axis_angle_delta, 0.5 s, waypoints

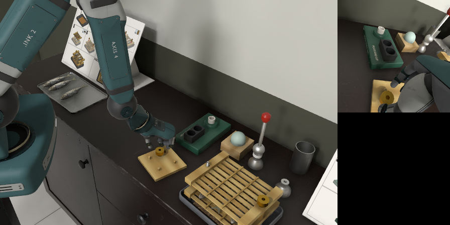R 434 139 899, -6 26 -96, 99 -9 -9, 24, tips 15 20 124, 15 74 126, 6 43 74. Base. Camera 343 -625 1597, 12 79 -60, 99 -15 1

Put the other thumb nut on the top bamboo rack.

position: 0.1 -0.1 -2.0; rotation: 0.30 -0.83 -0.47 0.1; gripper: 2.4; thumb: 0.0 -0.1 0.0; index: 0.0 0.0 0.0; middle: 0.0 0.0 0.0
base: 0.0 0.0 0.0
